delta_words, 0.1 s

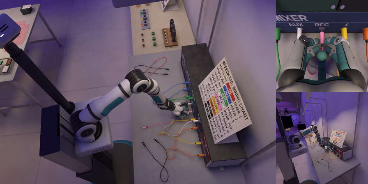R 190 1341 637, 67 74 4, -56 54 -63, 25, tips 0 -24 147, 23 -8 147, 9 13 147, 12 -17 93, -15 -5 147. Base. Camera 2225, -11 84 53, 99 13 0

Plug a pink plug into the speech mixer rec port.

R right 0 close 2t500500500i500500500m497495500r500500500l506502500
